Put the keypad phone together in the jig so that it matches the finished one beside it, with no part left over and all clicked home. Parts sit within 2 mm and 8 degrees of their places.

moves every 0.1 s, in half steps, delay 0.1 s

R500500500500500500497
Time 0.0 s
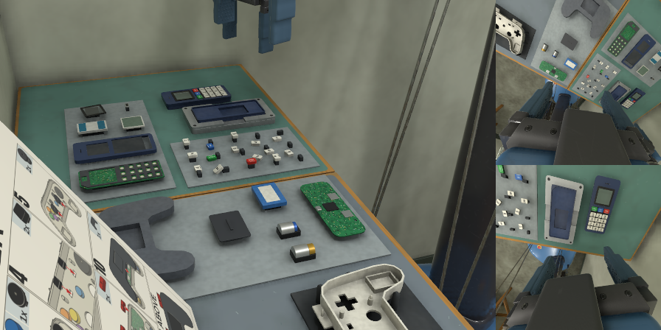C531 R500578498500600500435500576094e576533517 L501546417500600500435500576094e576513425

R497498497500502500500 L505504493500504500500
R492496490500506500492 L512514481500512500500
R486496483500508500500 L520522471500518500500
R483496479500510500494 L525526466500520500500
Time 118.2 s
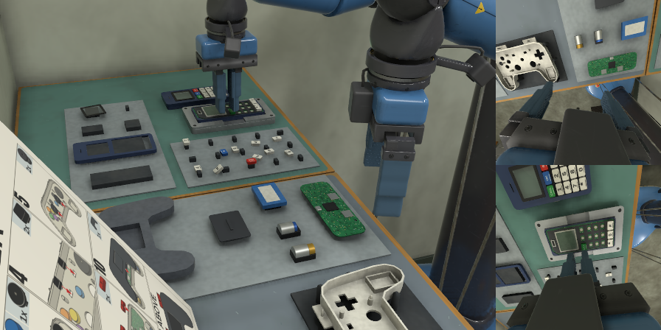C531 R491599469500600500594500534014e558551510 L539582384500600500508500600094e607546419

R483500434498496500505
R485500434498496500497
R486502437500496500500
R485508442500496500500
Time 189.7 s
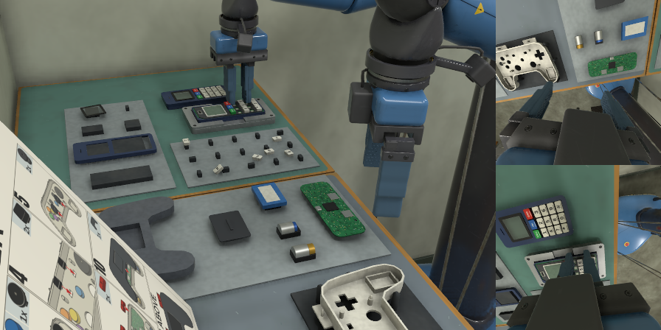C531 R496602489500600500595500531014e571551517 L539582384500600500508500600094e607546418

R500494498
R497482495
R490478484
R477486462500500500505
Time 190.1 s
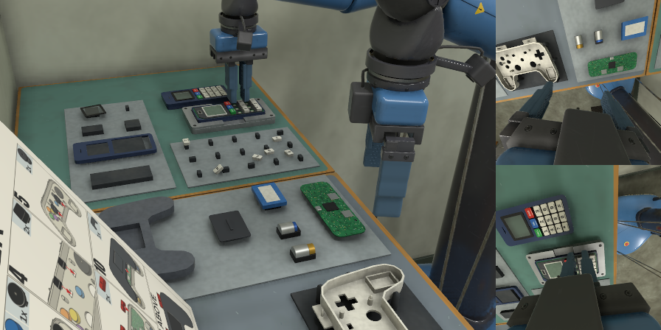C531 R496600488500600500595500531014e569551516 L539582384500600500508500600094e607546418

R467496444
R464498436
R464500436
R464500436498500500497
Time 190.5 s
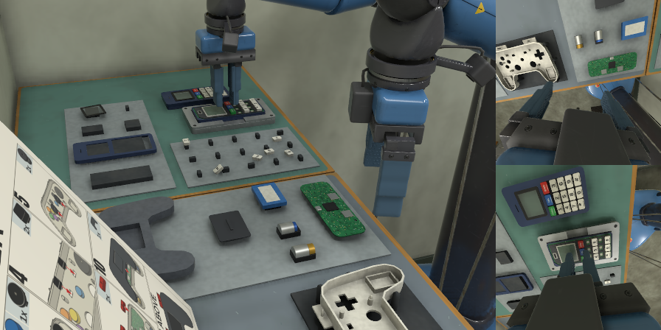C531 R489599475500600500595500531019e558551511 L539582384500600500508500600094e607546419

R464500436
R464500438
R464498438
R464500436
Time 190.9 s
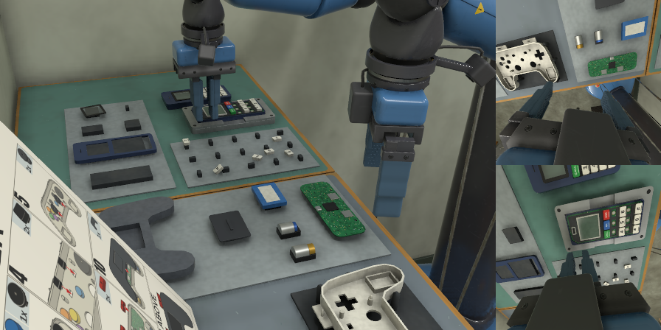C531 R481599461500600500595500531016e546548502 L539582384500600500508500600094e607546419

R468506446
R481516469
R493520487
R499512496
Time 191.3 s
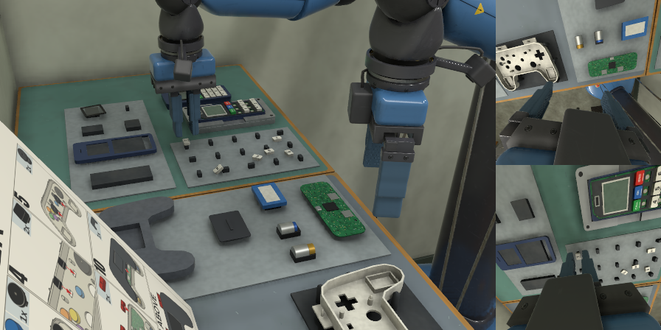C531 R475602452500600500595500531016e540546497 L539582384500600500508500600094e607546419

hold
hold
hold
hold
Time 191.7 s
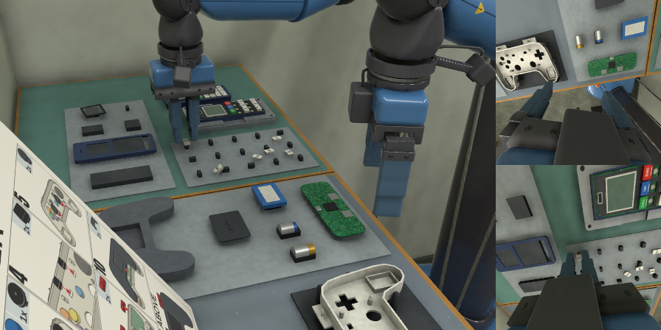C531 R475603451500600500595500531016e540546497 L539582384500600500508500600094e607546419

R500502502
hold
R502504502
hold
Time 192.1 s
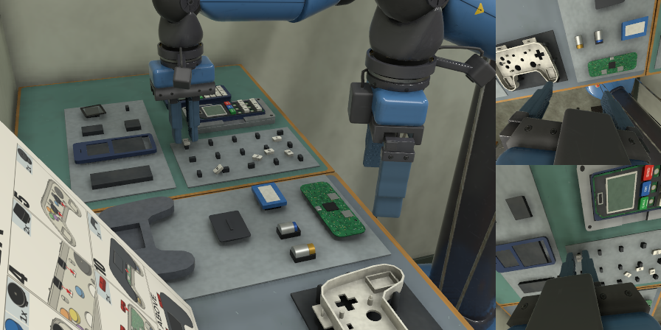C531 R475603452500600500595500531016e540546497 L539582384500600500508500600094e607546418

R500502500
hold
hold
hold
R500500500500500500497
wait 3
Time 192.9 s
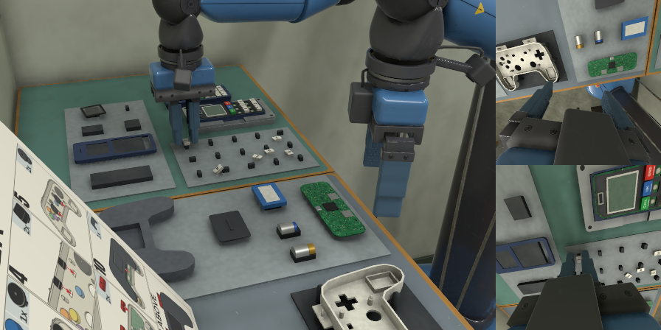C531 R475604452500600500595500531016e540546497 L539582384500600500508500600094e607546419

hold
R500498500500500500497
hold
R500498500500500500497
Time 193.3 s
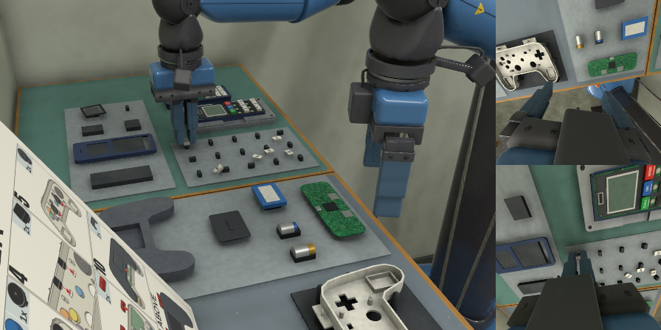C531 R475604451500600500595500531010e540546497 L539582384500600500508500600094e608546418

hold
hold
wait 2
R502486502
R506474507
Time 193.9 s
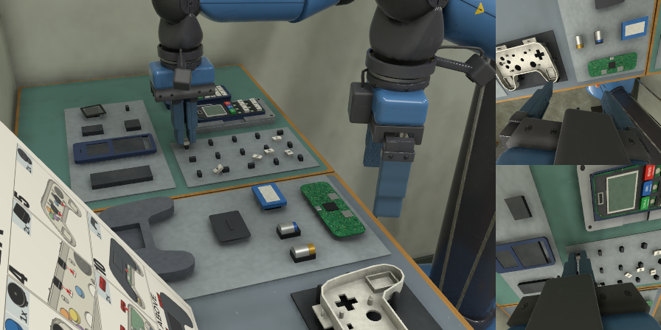C531 R475603452500600500595500531009e540546497 L539582384500600500508500600094e608546418

R521478522
R537486539
R545494547
R548498549
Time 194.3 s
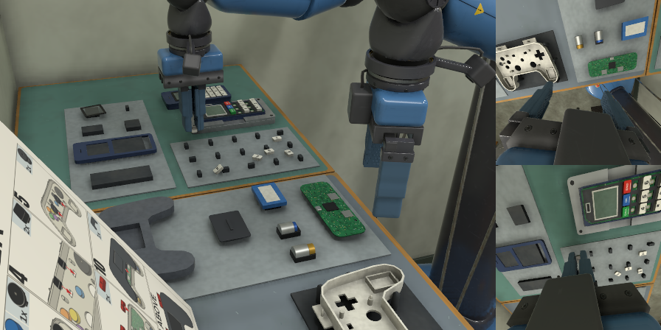C531 R480599457500600499595500531009e548549503 L539582384500600500508500600094e607546418

R548500549
R546502549
R545500547
R545500547
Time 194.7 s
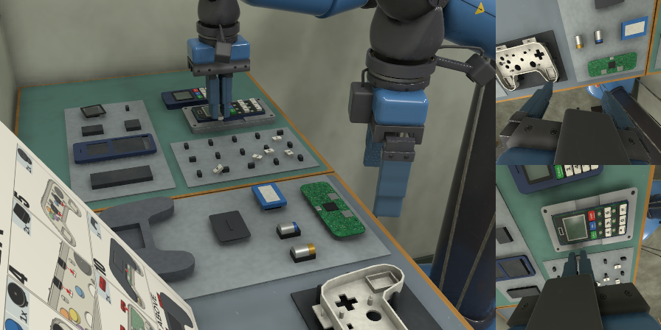C531 R491599469500600499595500531009e560551511 L539582384500600500508500600094e607546418

R545500547
R545500545
R534506535
R521510520
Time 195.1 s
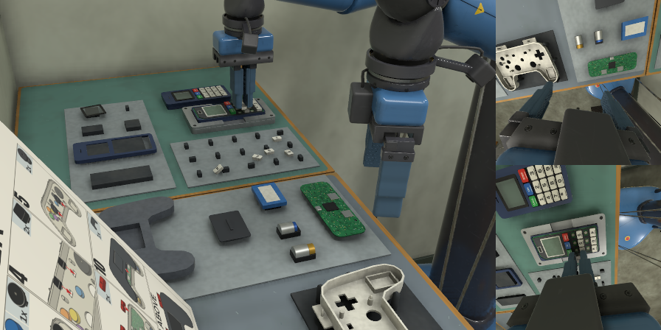C531 R501599479500600499595500531009e571551518 L539582384500600500508500600094e607546418

R508508508
hold
R500500500
hold
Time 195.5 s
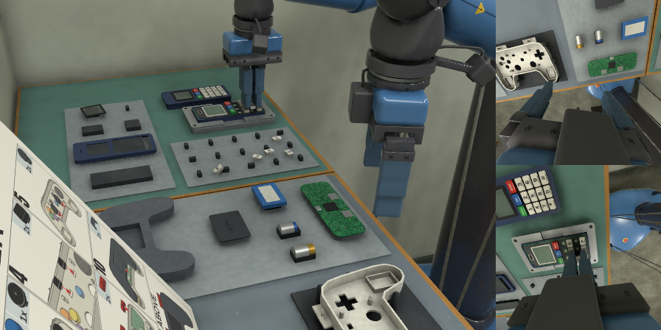C531 R502600481500600500595500531009e572551518 L539582384500600500508500600094e608546418

hold
hold
hold
R500502500
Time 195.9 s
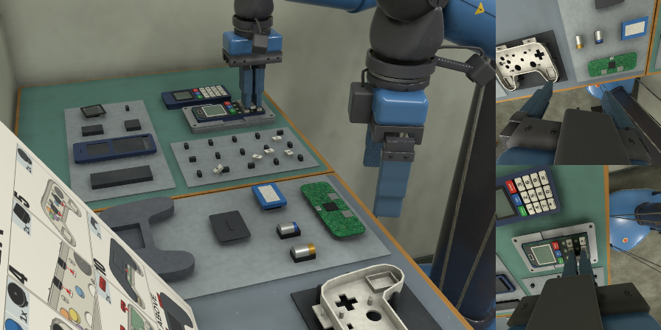C531 R502600481500600500595500531009e572551518 L539582384500600500508500600094e607546419

hold
R502502502
R502502502
R500502500
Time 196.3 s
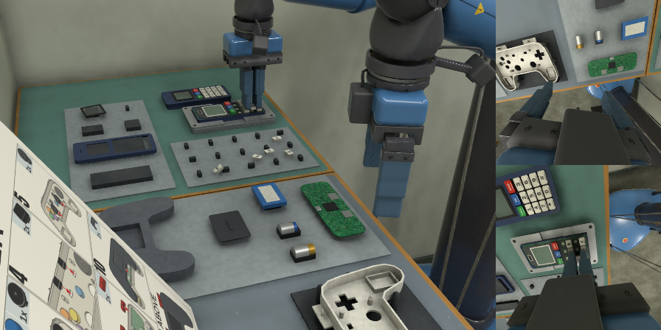C531 R503601481500600500595500531009e573551519 L539582384500600500508500600094e607546419

R500502500
hold
hold
R500502500
hold
